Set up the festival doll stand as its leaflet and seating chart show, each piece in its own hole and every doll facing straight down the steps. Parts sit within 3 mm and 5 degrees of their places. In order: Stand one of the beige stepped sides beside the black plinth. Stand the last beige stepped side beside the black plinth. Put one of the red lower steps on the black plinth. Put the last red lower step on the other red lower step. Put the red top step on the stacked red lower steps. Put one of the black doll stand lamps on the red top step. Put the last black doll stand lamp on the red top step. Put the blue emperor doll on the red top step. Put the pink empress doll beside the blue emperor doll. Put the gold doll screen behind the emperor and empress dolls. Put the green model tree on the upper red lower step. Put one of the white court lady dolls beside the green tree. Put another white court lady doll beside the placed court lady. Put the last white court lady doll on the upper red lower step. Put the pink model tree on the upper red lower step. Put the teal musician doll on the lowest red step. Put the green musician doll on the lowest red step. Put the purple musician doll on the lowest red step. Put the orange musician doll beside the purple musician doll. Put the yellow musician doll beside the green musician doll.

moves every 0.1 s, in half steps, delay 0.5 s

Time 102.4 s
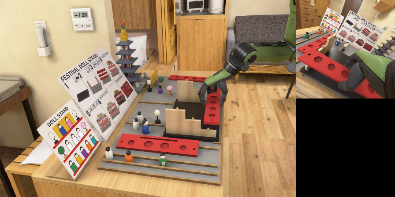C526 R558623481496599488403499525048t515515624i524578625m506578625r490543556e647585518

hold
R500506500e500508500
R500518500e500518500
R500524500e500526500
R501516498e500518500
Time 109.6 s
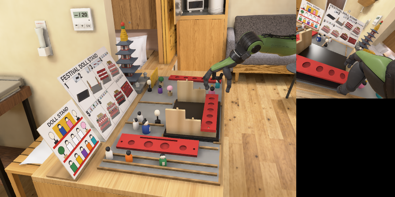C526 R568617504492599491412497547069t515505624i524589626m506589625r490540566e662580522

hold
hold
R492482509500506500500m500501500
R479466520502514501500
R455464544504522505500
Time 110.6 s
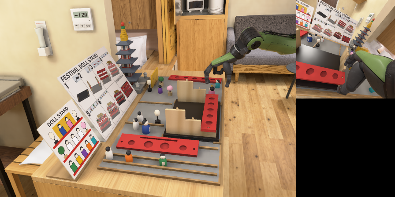C526 R566612511489599493419495558070t515505624i524589626m506590625r490540566e661581524

R453506618502544504500
R466516624500548500500
R480524625499550497500
R493530624498552496500
R511540622497556493500
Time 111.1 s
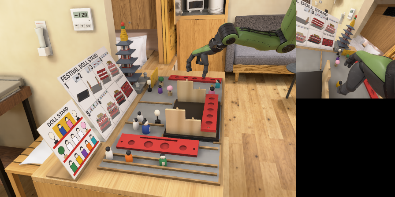C526 R548607533482598500439489579070t515505624i524589626m506590625r490540566e645579532

R526546617497558491500
R540552608495558489500
R549556599494558488500
R559558584494556488500
R563558570495548489500
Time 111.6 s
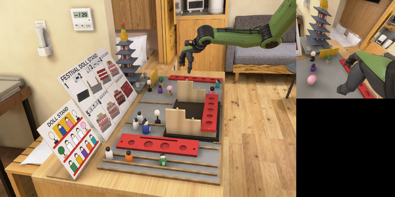C526 R542614563485599506478491597070t515505624i524589626m506590625r490540566e630575537

R550554547496530492500
R530546523497512498500
R513528506
hold
hold
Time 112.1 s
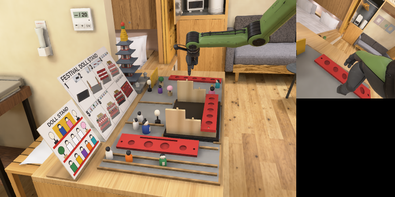C526 R554629590499600504532497595070t515505624i524589626m506590625r490540566e616570537

hold
hold
hold
hold
R501506498
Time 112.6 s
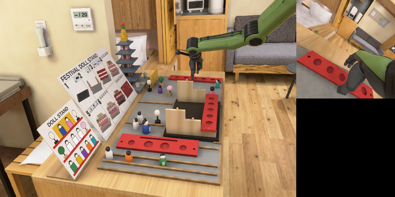C526 R558636593500600502537498593070t515505624i524589626m506590625r490540566e615570537

R504510498
R502516497499498502500
R500516500
R500516500499498502500
R497514501499500502500
R498510499499500502500
hold
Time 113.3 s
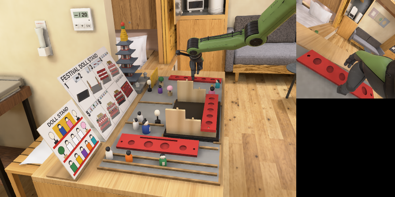C526 R559637593499600502536498593070t515505624i524589626m506590625r490540566e615571536

hold
hold
hold
hold
R501500503
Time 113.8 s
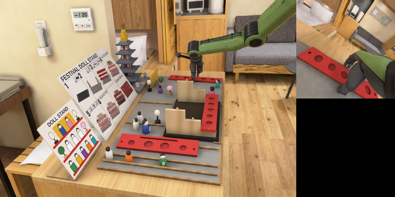C526 R558641593498600501535500593070t515505624i524589626m506590625r490540566e614571536

hold
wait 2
Rt500505500i500496500m500495500
hold
Ri500496500m500495500
Rt500504500i500496500m500495500
